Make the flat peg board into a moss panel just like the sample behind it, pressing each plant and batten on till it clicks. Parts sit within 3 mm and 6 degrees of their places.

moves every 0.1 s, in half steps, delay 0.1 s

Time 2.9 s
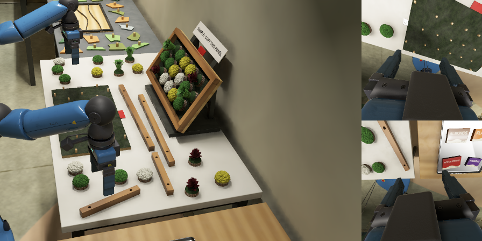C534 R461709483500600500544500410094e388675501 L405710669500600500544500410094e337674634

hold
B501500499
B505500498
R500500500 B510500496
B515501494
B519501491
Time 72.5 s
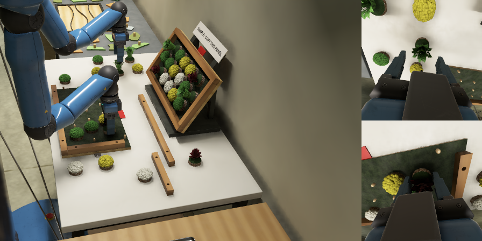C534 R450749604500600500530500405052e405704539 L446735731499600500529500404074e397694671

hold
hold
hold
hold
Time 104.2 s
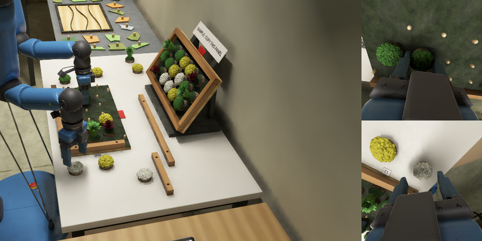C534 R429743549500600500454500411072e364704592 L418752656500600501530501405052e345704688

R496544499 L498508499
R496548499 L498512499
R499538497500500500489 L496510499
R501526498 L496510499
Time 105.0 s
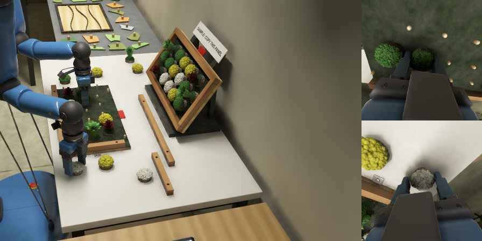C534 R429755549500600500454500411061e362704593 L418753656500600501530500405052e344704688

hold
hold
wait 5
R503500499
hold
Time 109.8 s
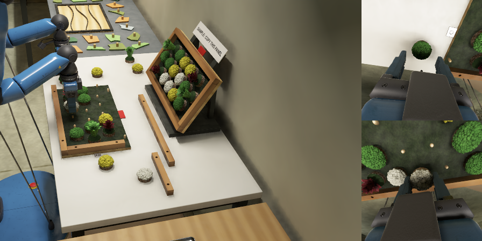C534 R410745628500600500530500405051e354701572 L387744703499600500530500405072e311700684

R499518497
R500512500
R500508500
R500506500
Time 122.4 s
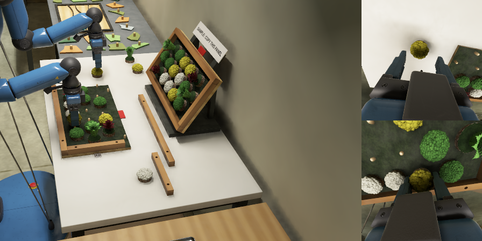C534 R416748611500600500530500404051e345700575 L422743724500600500530500404072e349703695

R498508499499500502500
R498508499
R498506499
R498504499
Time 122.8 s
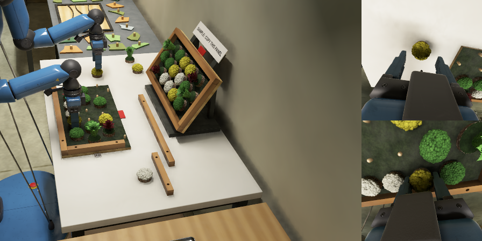C534 R415750611499600500530500404051e345700575 L422743724499600500530500404072e349703695

R500506500
R500506500
hold
hold
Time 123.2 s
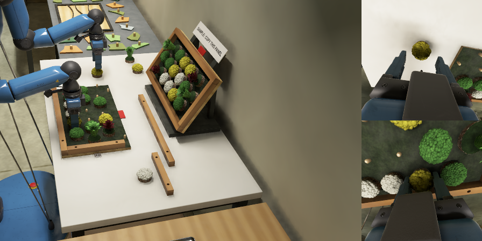C534 R415751611500600500530500404051e344700575 L422743724499600500530500404072e349703695

R500500500
hold
L499504502
R500504500 L497528501
R501508498 L496552500
R501510498 L496552499
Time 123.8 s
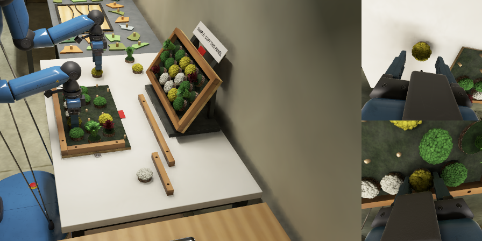C534 R415752611499600500530500404051e344700575 L421748724499600500530500404072e348703695

R500510500 L498540499501500498489
R501510498 L500526500
R501512498500500500500 L500516500
hold
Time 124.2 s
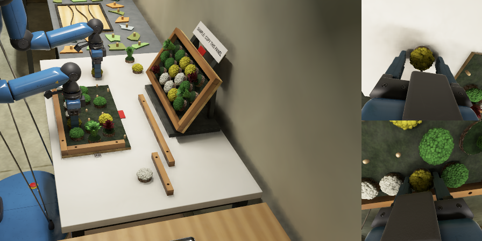C534 R415752611500600500530500405051e344699575 L421755724500600500530500404061e347703694

hold
L503500499500500500478
L503500499
hold
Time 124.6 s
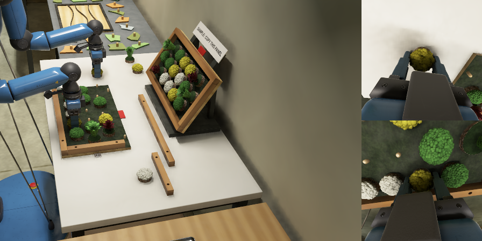C534 R415752611500600500530500405051e344699575 L421756724500600500530500405053e347704694

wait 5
L504500500
hold
hold
L503500499
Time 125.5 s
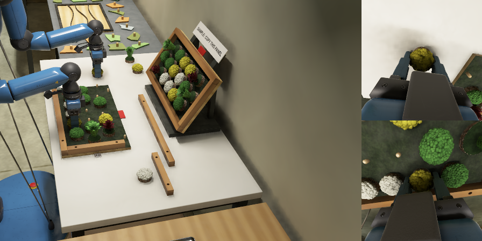C534 R415752611500600500530500405051e344699575 L421756724500600500530500405053e347704694

hold
R501512498500500500514 L503496499
R501510498500500500509 L501470496
R501506498 L502444488
L505432459500500500500
R501504498 L506434429501500498500
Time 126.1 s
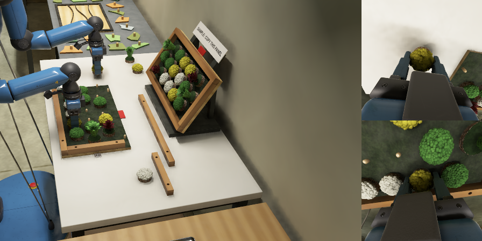C534 R415753611500600500530500405064e344699575 L422748722500600500530500405053e347704694

L504450418500500494500
L500466421500500494500
L500484451
L500496483498500499500
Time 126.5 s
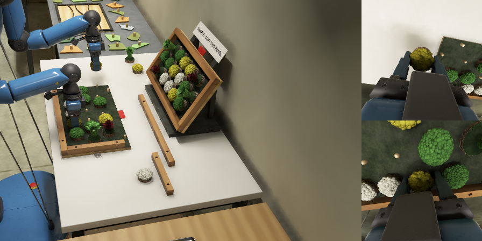C534 R415753611500600500530500405060e344699575 L422738705504600502530501404053e345704692

hold
hold
hold
hold
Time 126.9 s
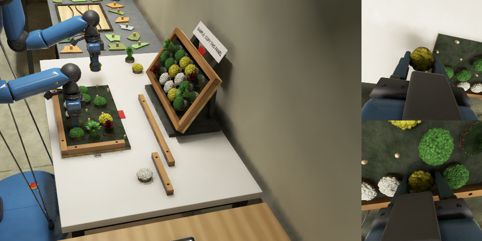C534 R415753611500600500530500405060e344699575 L422738705504600501530500405053e344704692

L498500499
hold
hold
hold
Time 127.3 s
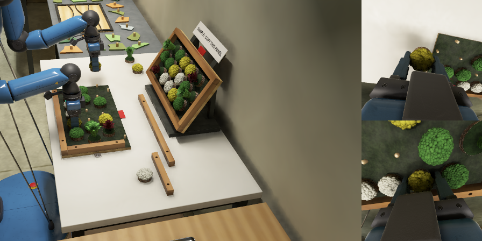C534 R415753611500600500530500405060e344699575 L422738705504600501530500405053e344704692

R499470502 L498500467
R500438500 L498498433
R516424485502500494500 L500498410
R540424468505500487511 L502498400498500499500
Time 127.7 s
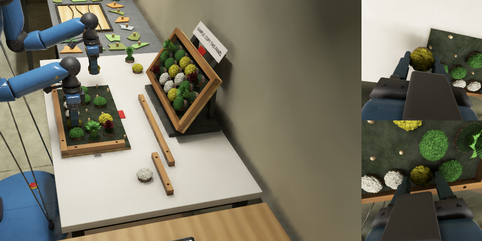C534 R417742610502600501530500405060e344700576 L422738692504600502530500405053e343704691

R562440451504500484500 L502500394
R577458439499500485500 L503502390
R581476434498500489500 L505500393496500500500
R579490432496500494500 L504498394
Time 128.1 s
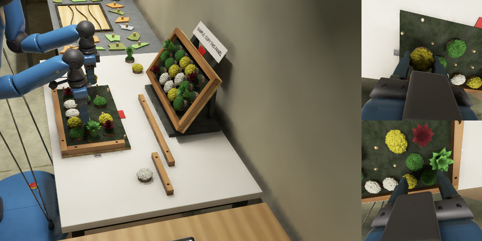C534 R432732598512599503530499405071e351702585 L422738669504600501530499405053e346704689

R578494429493502497500 L500498393497500503500
R577492427 L498502392
R576494424496500500500 L499512401499500504500
R575498422496500500500 L502526417500500506500
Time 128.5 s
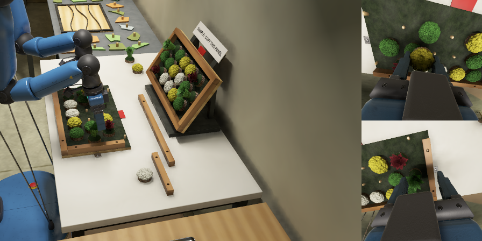C534 R449731582513599500530496405071e368704588 L422739647502600500530500405053e353702683

R577498422495500502500 L502536445
R578498425496500505500 L499538474
R579500427498500506500 L499532491
R578502429499500508500 L499524497
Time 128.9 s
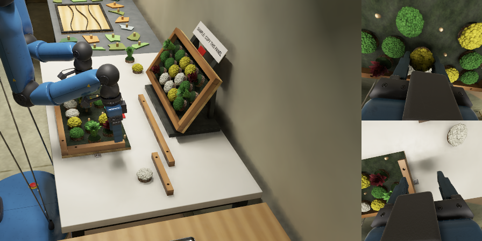C534 R466730565510599498530495405071e388702583 L422747639500600500530500405053e354702680

R576508430502500511500 L500516500
R574516430502500511500 L502512501
R570534435503500510500 L501508503
R563548443502500507500 L501508503
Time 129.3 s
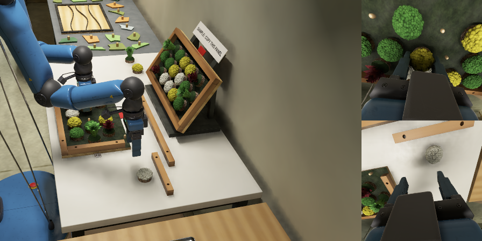C534 R482735550501600500530500405071e408695575 L422750639500600500530500405053e354702681

R541550460 L501506503
R519542477 L499506502
R507526492 L497506501
L498508499
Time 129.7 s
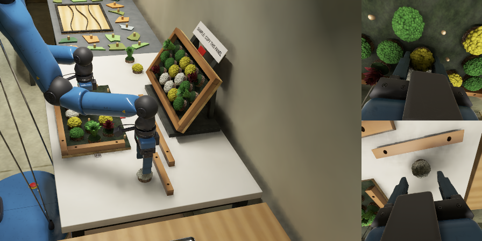C534 R488743544500600500530500405071e414691571 L422751639500600500530500405053e354702681

hold
hold
hold
hold
R499526502 L498504499
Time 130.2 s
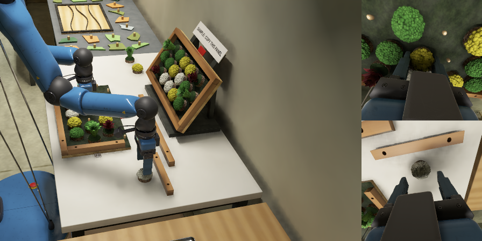C534 R488743544500600500530500405071e413691571 L422752639500600500530500405053e354702681

R500550504 L498508499
R501550503 L498510499
R502538501500500500490 L498510499
R500526500 L498510499
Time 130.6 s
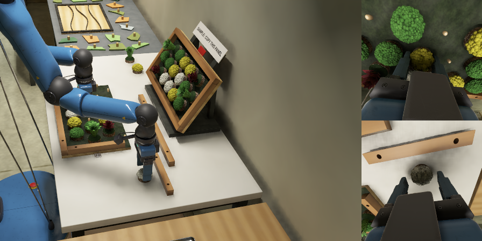C534 R488753545500600500530500405071e414691572 L422753639500600500530500405053e354702681

R500514500
R501506498
hold
hold
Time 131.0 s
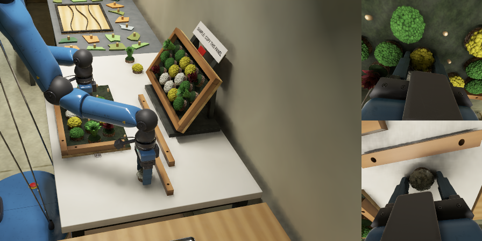C534 R488755545500600500530500405061e414691571 L422753639500600500530500405053e354702681

R500500500500500500478
R500500500
hold
hold
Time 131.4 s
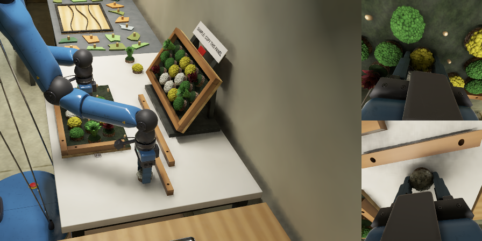C534 R488755545500600500530500405051e414691571 L422753639500600500530500405053e354702681

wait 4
R503500499
hold
hold
hold
R498470499 L498506499499500502514
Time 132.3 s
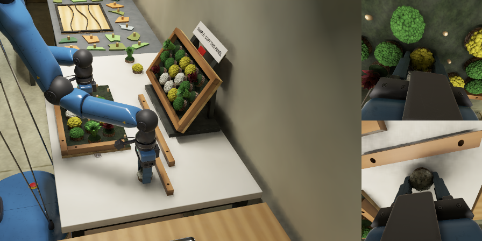C534 R488755544500600500530500405051e414691571 L422753639500600500530500405053e354702681

R495440502 L498504499499500502508
R484422520
R472418541
R460432553499500497500
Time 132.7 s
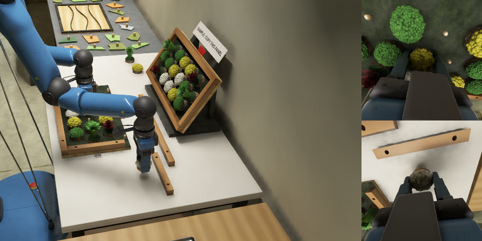C534 R485740549501600500530500405051e410694574 L422754639499600500530500405061e354702681

R459452557500500496500
R472474539
hold
hold
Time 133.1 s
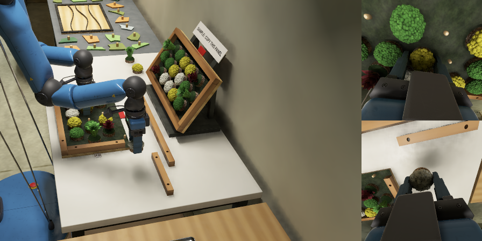C534 R479733557503600499530498405051e404697578 L422753640500600500530500405061e354702681

hold
R486492520498500495500 L500470500
R468482545497500490500 L500442504
R449482566498500489500 L509434527499500497500
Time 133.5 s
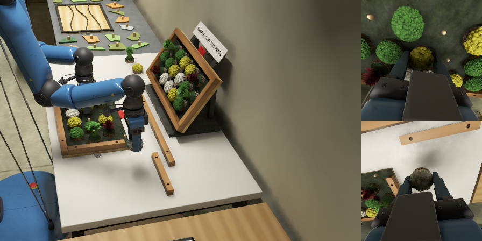C534 R476732561506600498530496405051e399699580 L423747640500600500530500405061e354702681

R440488578499500491500 L519440552499500497511
R436498585501500492500 L530456573
R436506585502500494500 L539474588501500498500
R436508585503500497500 L542490593
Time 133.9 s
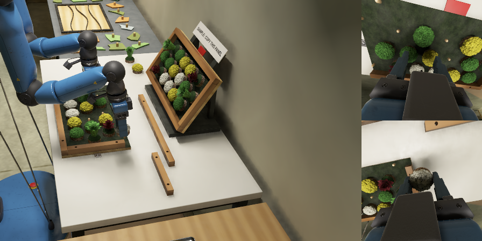C534 R462731579513599498530494405051e382703587 L429737655501600499530499405061e356702683

R435506586505500498500 L542500591
R434504588505500498500 L542504593502500501500
R434502588505500498500 L543504596
R437500587506500500500 L546506592501500503500
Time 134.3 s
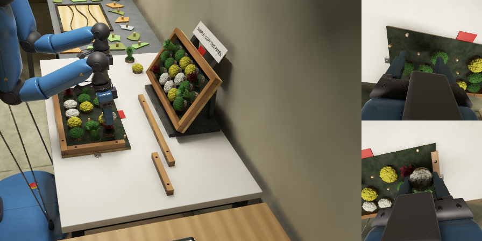C534 R448731598515599500529496404051e366704587 L438738675501600499530499405072e361701687

R437502587507498503500 L549506589503500503500
R437512587506498507500 L549502589
R436524585505500510500 L545498590
R441538570501500513500 L543498596
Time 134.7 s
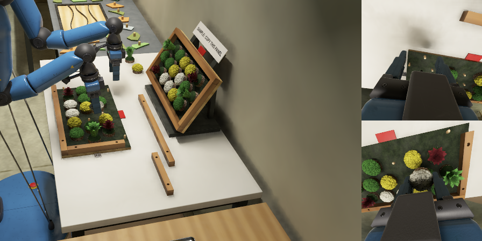C534 R434734617511599504530500405051e359703583 L448738695499600500530500405072e371698692

R452550552498500516500 L541500599
R473554531496500516500 L542498597
R489550511496500511500 L543496594
R497538501498500506500 L543500596
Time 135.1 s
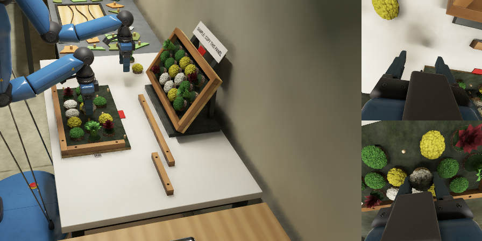C534 R427744624501600501530500405051e360703582 L458738716499600500530500405072e381693700

R498526499499500502500 L540504597
R499518497499500502500 L537504593
R500512500 L534504584
R500508500 L526516561
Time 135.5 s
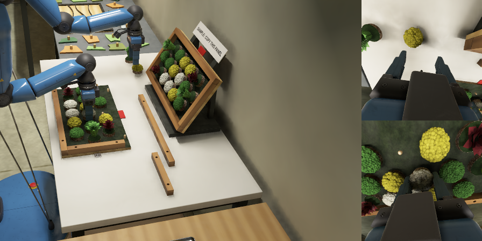C534 R427749624500600500530500405051e360703582 L466739737499600500530500405072e391684710

R500508500 L517526534
R501508498 L508520514
R501506498
R503508499
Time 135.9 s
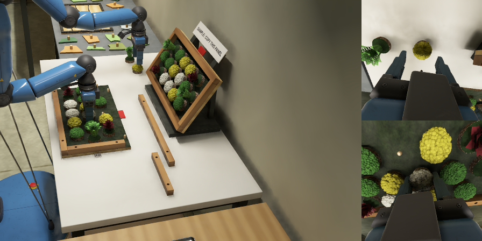C534 R427750624499600500530500405051e360703582 L468743742499600500530500405072e394681713

R503510499
hold
hold
hold
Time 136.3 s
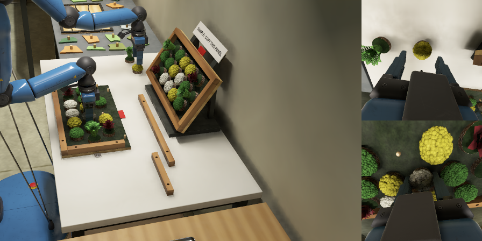C534 R427752624499600500530501405051e360703582 L468743742500600500530501405072e393682713

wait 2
L503500499
hold
L502498501
hold
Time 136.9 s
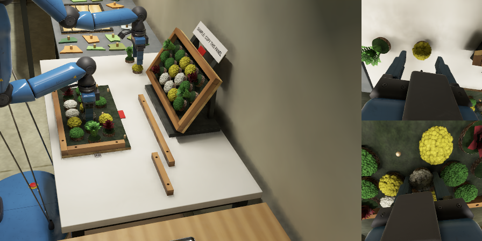C534 R427752624499600500530501405051e360703582 L469743742500600500530501405072e394681713

hold
R502504501 L501530498
R500508500 L501556496
R502510501 L500558496
R502512501 L499544497500500500490
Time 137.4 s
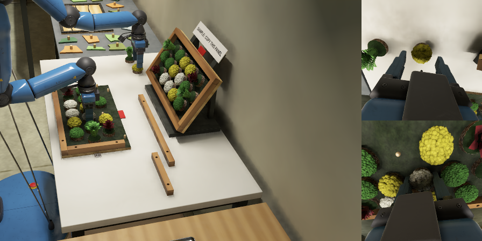C534 R427752624500600500530500405051e360703582 L469750741499600500530501405072e395681713

R503514499 L500530500
L502518501
R502516501 L502510501
hold
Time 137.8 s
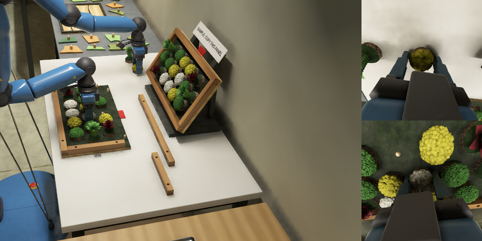C534 R427752624500600500530500405051e360703582 L468756741500600500530500405062e395680713

hold
L502500501500500500478
hold
hold
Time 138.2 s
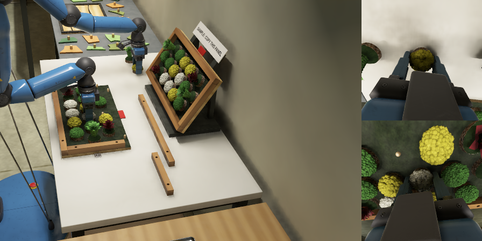C534 R427752624500600500530500405051e360703582 L468756741500600500530500405053e395680713

hold
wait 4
L506502502
hold
hold
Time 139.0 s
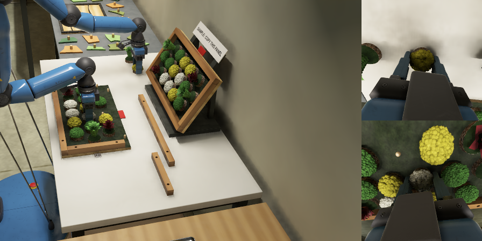C534 R427752624500600500530500405051e360703582 L468756741500600500530500405053e396680713

L503502499
hold
R502514501499500502514 L503498499
R502512501499500502510 L501474498
R500510500 L500448489
R500508500 L493436463
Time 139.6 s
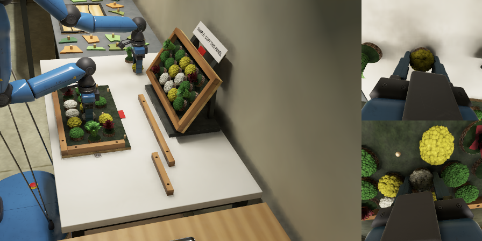C534 R427752624500600500530500405051e360703582 L468752741500600501530500405053e394682712

L484436436
L477450421
L476466422
L484484451
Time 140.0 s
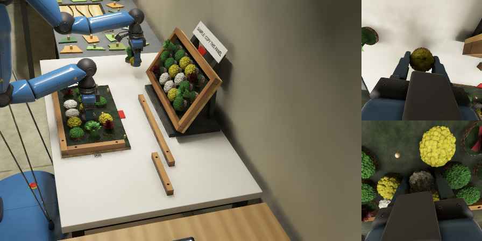C534 R427754624499600500530500405061e360703582 L465740727500600501530501405053e387689704

hold
R502500501 L501502498
hold
L500500500
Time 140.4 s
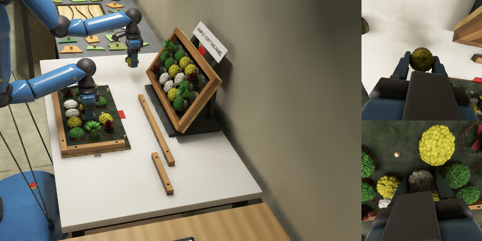C534 R427754624499600500530500405061e360703582 L464739723500600500530500405053e386689703

hold
L496498499
R498500499 L496498499
L498498499
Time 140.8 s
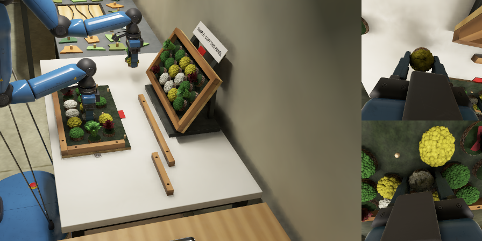C534 R427754624499600500530500405061e360703582 L463738723500600500530500405053e386689703

hold
hold
R503468497501498498500 L491496469
R510438491501494498500 L481492437
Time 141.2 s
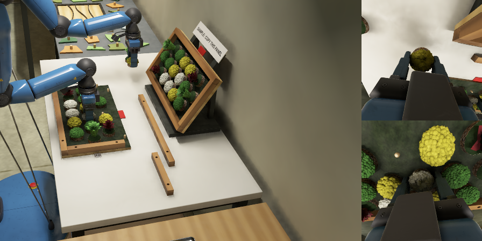C534 R427753624499600500530500405061e360703582 L463738722500600500530500405053e385690702

R526428476503486493500 L475494413
R545434460505476487477 L474500400
R557448447501468487500 L472502395
R561464440498466489500 L471500397
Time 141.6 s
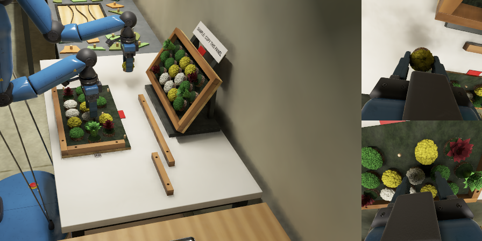C534 R434738617506600503543500410061e362704585 L458737702500600501530501405053e378694694

R565476437497464492500 L471500397
R567482436493464495500 L472502395
R568488434491464496500 L476504395
R568496434490464498500 L477504397
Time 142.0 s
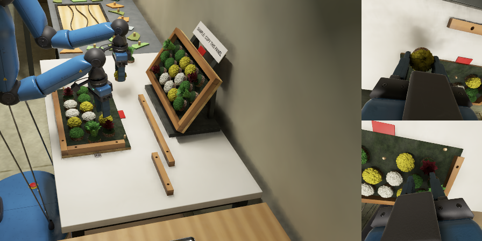C534 R448733603510599503566495425038e371704588 L451738679500600501530501405053e373697686

R565500437491464501500 L475500398
R560502437493462502500 L473500398
R560504433495462502500 L472500399
R561504431494464504500 L473500402
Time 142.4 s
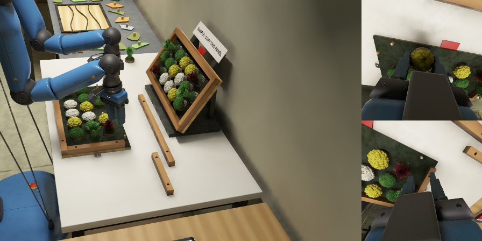C534 R462733589509600500584492447038e384703587 L446738656500600501530501405053e371697679

R562502434493464506500 L475512407
R563500436495464507500 L479528419
R563500436497464507500 L485536449
R562500438499464508500 L491538477
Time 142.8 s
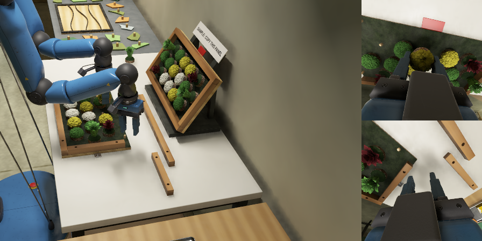C534 R476733574504600500596496472038e401699583 L441742638500600501530501405053e370696674

R561500440500464506500 L496534494
R562500438499464504500 L497524501
R561502436499464502500 L499516502
R560506433500464500500 L500510500
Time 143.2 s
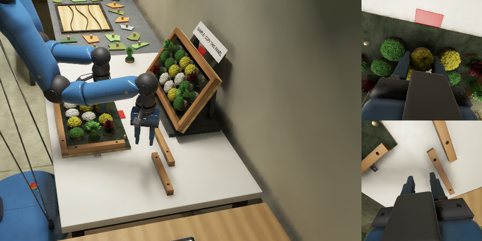C534 R490734560499600500600501499038e416691576 L440749636500600500530501405053e369697674

R559520435499464497500 L500506500
R556534442499466497500 L500506500
R541540460499476497500 L500506500
R523538479499486497500 L498506499
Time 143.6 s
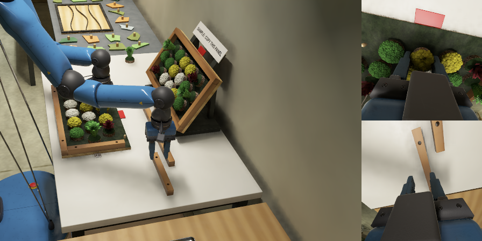C534 R502739546499600500597501525038e427681570 L440751636500600500530501405053e369697674

R509522493 L498506499
L498504499
R500500500 L498502499
hold
